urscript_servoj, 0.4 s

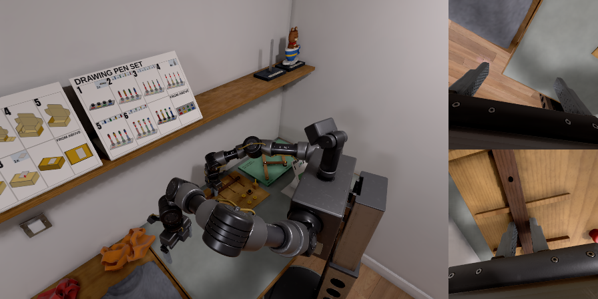R joints 87 -5 -125 39 -64 24 69, 655 -103 30, 0 0 -100, -95 31 0, 22. L joints -21 139 21 108 -65 39 135, 447 449 360, 0 0 -100, 0 -100 0, 110. Torso joints 718. Base. Camera 7 826 1201, 42 -69 -59, -87 -49 -4
servoj([1.5245, -0.0911, -2.1818, 0.6839, -1.1236, 0.4214, 1.2047]) # right
rq_move(203) # right
servoj([-0.3693, 2.4213, 0.3608, 1.8775, -1.1359, 0.6841, 2.3551]) # left
rq_move(0) # left
set_torso([0.718])
set_base([0.000, 0.000, 0.0000])

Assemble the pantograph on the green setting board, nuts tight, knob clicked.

servoj([1.5395, -0.0834, -2.1694, 0.7040, -1.1353, 0.4158, 1.2084]) # right
rq_move(255) # right
set_base([0.000, 0.000, 0.0001])
